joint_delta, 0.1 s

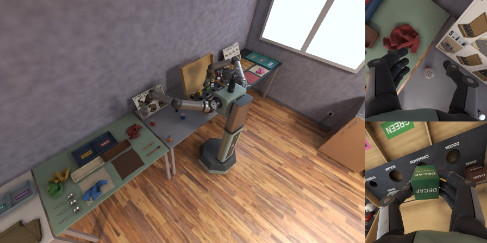R joints 120 32 -125 101 -68 21 75, 547 -203 192, 0 0 -100, 18 98 0, 44, tips 0 -32 145, 23 30 147, 0 30 147, -23 30 147. L joints 121 61 -130 52 -63 7 -152, 630 718 263, 38 27 -88, 57 -82 0, 74, tips 0 47 145, 23 -45 146, 0 -45 146, -23 -45 146. Torso joints 735. Base. Camera -698 1185 1618, 52 -40 -76, -62 -79 -1

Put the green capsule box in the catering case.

R505506463444507517379485t500513497i500492499m500493499r500492499 L500499500499500501500501t500500500i500500500m500500500r500500500 B500500500
